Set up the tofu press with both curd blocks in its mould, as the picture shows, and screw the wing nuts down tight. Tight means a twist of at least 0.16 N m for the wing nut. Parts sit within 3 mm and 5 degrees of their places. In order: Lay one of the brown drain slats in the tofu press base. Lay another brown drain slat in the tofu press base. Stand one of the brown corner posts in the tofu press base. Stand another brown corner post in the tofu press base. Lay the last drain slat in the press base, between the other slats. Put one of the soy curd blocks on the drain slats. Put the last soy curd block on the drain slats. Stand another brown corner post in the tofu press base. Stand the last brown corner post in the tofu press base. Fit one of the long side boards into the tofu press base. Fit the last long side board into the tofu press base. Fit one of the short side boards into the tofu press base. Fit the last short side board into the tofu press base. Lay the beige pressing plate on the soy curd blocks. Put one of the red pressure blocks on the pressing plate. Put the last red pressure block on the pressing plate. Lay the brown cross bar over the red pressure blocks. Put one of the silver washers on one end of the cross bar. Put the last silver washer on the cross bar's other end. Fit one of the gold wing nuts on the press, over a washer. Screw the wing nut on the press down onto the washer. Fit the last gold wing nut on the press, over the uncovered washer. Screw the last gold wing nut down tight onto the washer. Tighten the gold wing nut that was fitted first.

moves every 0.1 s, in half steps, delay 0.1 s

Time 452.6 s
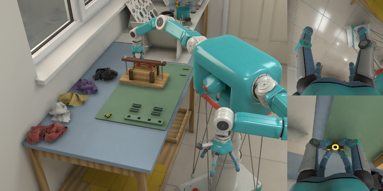C534 R473798796500600501430501429025t500480622i518500622m500519622r482500622e520712752 L558750495500600500416500555126t500573623i573500623m500427623r427500623e629701482

Rt500501500i499500500m500500501r500500501
Rt500503499i496500499m500496499r504500499
Rt500505498i494500498m500494498r506500498
Rt500498501i503500501m500502501r498500501
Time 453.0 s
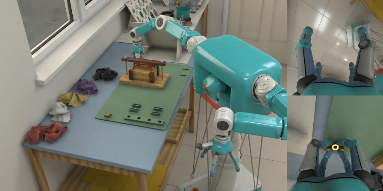C534 R473798796500600501430501429019t500483622i515500621m500516621r485500621e520712752 L558750495500600500416500555126t500573623i573500623m500427623r427500623e629701482

Rt500497502i505500502r495500502
Ri505500502m500505502r495500502
Rt500504500i498500501m500498501r498500501
Rt500505500
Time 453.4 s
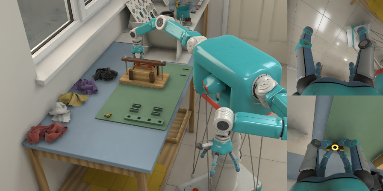C534 R473798796500600501430501429024t500481623i519500623m500518623r481500623e520712752 L558750495500600500416500555126t500573623i573500623m500427623r427500623e629701482

Rt500505500i495500500m500495500
Rt500505500i495500500m500495500
Rt500501500i495500500m500495500
Rt500501499i498500499m500498499r501500499
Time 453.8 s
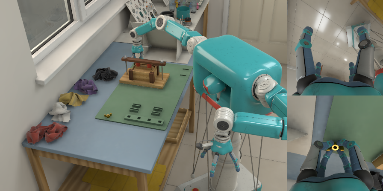C534 R473798796500600501430501429015t500486624i514500624m500515624r481500623e520712752 L558750495500600500416500555126t500573623i573500623m500427623r427500623e629701482

Rt500505497i493500496m500492496r508500497
Rt500510495i488500493m500487492r513500494
Ri489500494m500488493r511500495
Rt500508496i491500495m500489494r508500496
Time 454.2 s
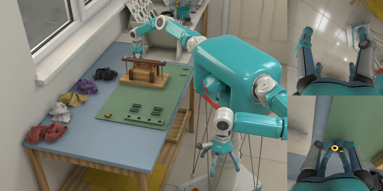C534 R473798796500600501430501429013t500487623i512500622m500513623r485500622e520712752 L558750495500600500416500555126t500573623i573500623m500427623r427500623e629701482

Ri492500496
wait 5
Rt500504498i496500498m500494497r504500498
Rt500501500i499500500m500499500r501500500
Rt500498500i501500500m500501500r499500500
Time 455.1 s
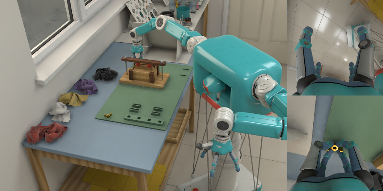C534 R473798796500600501430501429013t500487623i512500622m500514623r485500622e520712752 L558750495500600500416500555126t500573623i573500623m500427623r427500623e629701482

Rt500497500i503500500m500503500r497500500
Rt500496500i504500500m500504500r496500500
Rt500493500i508500500m500507500r493500500
Rr494500501
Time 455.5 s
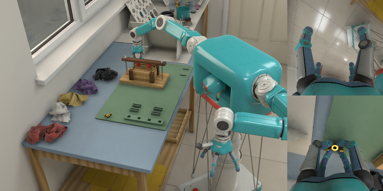C534 R473798796500600501430501429020t500483623i516500623m500517623r481500622e520712752 L558750495500600500416500555126t500573623i573500623m500427623r427500623e629701482

Rr498500501
Rt500498500i503500501r500500501
Rr500500501
Rm500501500
Ri501500500
hold
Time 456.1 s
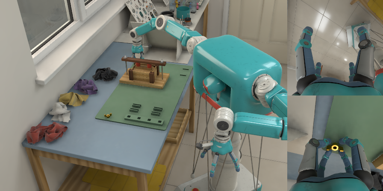C534 R473798796500600501430501429032t500478623i523500623m500523623r477500623e520712752 L558750495500600500416500555126t500573623i573500623m500427623r427500623e629701482

hold
R500498500
R500500500
hold
R502500501
R502500501
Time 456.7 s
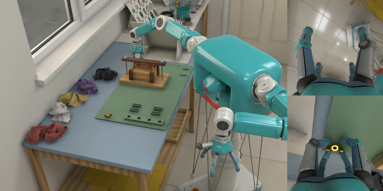C534 R473799796500600501430501429032t500478623i523500623m500523623r477500623e520712752 L558750495500600500416500555126t500573623i573500623m500427623r427500623e629701482

R500498500
R502498501
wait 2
Rr500500499
hold
Rt500503500i498500500m500498500r503500500
R500498500500504500500t500503499i496500499m500496499r504500499
R500498500500508500500t500507497i490500496m500490496r510500496
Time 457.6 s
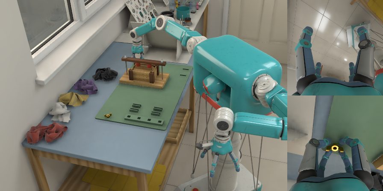C534 R473799796500600501429501430029t500480623i522500623m500522623r479500623e520712752 L558750495500600500416500555126t500573623i573500623m500427623r427500623e629701482

R500496500500510500500t500510495i484500493m500484493r515500493
R500496500500510500500t500510496i485500494m500486494r514500494
R500496500500508500500t500505498i492500497m500492497r508500497
Rt500502500i496500499m500497499r504500499
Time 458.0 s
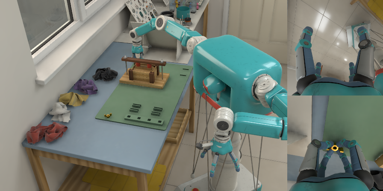C534 R473799796500600501424501435013t500486620i513500620m500513620r487500620e520712752 L558750495500600500416500555126t500573623i573500623m500427623r427500623e629701482

Rt500500501i498500499m500499500r502500500
Rt500499501i501500500m500501501r500500501
Rt500498501i502500501m500503502r498500501
Ri503500501m500504502r498500501
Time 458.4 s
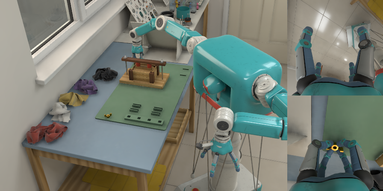C534 R473799796500600501424501435017t500484622i515500621m500514621r486500621e520712752 L558750495500600500416500555126t500573623i573500623m500427623r427500623e629701482

Rm500503501
Rt500504499i494500498m500494498r505500498
Rt500507497i489500496m500489495r510500496
Rt500502501i499500502m500498501r501500502
Rt500499501i502500501m500502501r499500501
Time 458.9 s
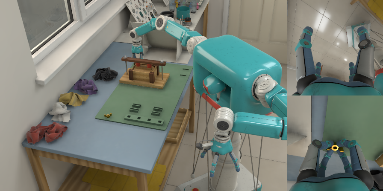C534 R473799796500600501424501435014t500486621i513500621m500513621r487500621e520712752 L558750495500600500416500555126t500573623i573500623m500427623r427500623e629701482

Rt500503499i496500498m500496498r504500498
Rt500507496i489500494m500489494r511500493
Rr511500493
Rt500507496
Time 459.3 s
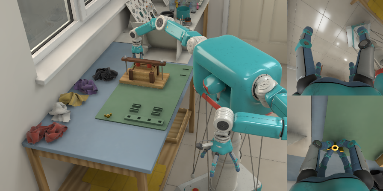C534 R473799796500600501424501435013t500486622i513500621m500513621r487500621e520713752 L558750495500600500416500555126t500573623i573500623m500427623r427500623e629701482

Ri491500495r510500495
hold
hold
hold
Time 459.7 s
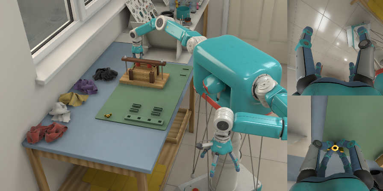C534 R473799796500600501424501435013t500487621i513500621m500513621r487500621e520713752 L558750495500600500416500555126t500573623i573500623m500427623r427500623e629701482

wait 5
R500490500
R501484498
R501476498i492500496m500490495
R501470498
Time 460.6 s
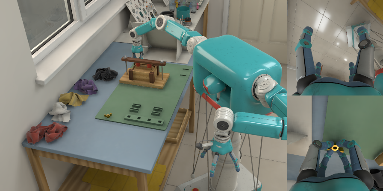C534 R473797796500600501424501435013t500487621i513500621m500513621r487500621e520710752 L558750495500600500416500555126t500573623i573500623m500427623r427500623e629701482

R499462497
R500460496
R501460494500498500500
R499462493500494500500
